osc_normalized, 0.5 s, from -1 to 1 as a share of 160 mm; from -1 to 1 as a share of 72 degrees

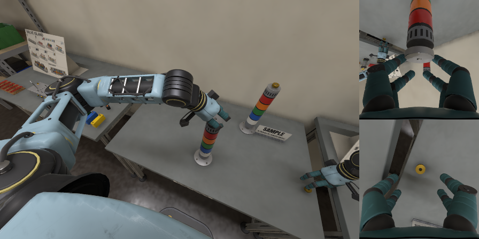R 515 -454 74, 1 0 -100, -46 89 -1, 80, tips 19 -48 131, 19 48 131, -19 48 131, -19 -48 131. L 460 31 352, 50 -47 -72, 68 74 -1, 48, tips 18 32 131, 19 -32 131, -19 -16 128, -19 16 128. Base. Camera 124 30 709, 57 26 -78, 41 -91 0

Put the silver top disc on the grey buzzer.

[0.000, 0.000, 0.000, 0.000, 0.000, 0.000, -0.43, 0.000, 0.000, 0.000, 0.000, 0.000, 0.000, 0.000, 0.000, 0.000, 0.000, 0.000, 0.000, 0.000, -0.004, -0.032, 0.000, 0.000, 0.000, 0.41, 0.000, 0.000, 0.000, 0.000, 0.000, 0.000, 0.000, 0.000, 0.000, 0.000, 0.000, 0.000, 0.000, 0.000, 0.000]
